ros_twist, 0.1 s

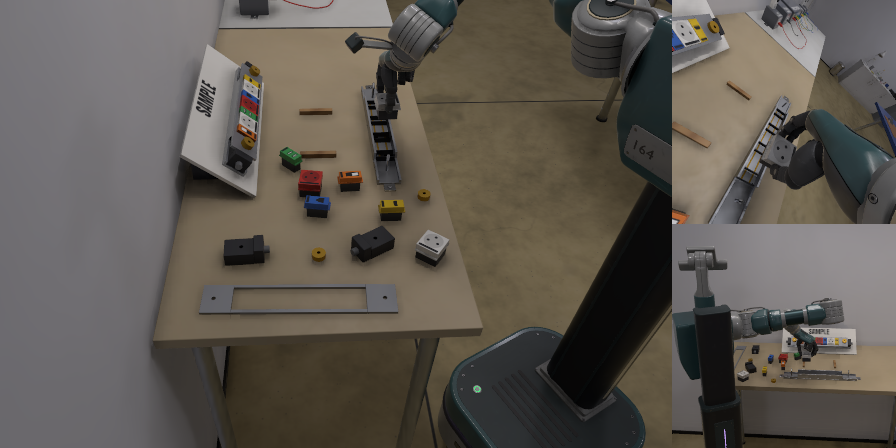R 201 -506 134, 1 -1 -100, -43 -90 0, 38, tips 15 21 124, 24 74 125, 6 74 125, -10 43 56, -22 41 51. Base. Camera 790 294 744, -36 -61 -70, -87 49 2

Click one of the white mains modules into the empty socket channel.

twist: {linear: {x: -0.008, y: -0.002, z: -0.149}, angular: {x: 0.01, y: 0.01, z: -0.03}}
gripper: {position: 0.023}
thumb: {thumb_x: 0.000, thumb_y: 0.000, thumb_z: 0.000}
index: {index_x: 0.000, index_y: 0.000, index_z: 0.000}
middle: {middle_x: 0.000, middle_y: 0.000, middle_z: 0.000}
ring: {ring_x: 0.000, ring_y: 0.000, ring_z: 0.000}
little: {little_x: 0.000, little_y: 0.000, little_z: 0.000}
cmd_vel: {linear: {x: 0.000, y: 0.000}, angular: {z: 0.00}}
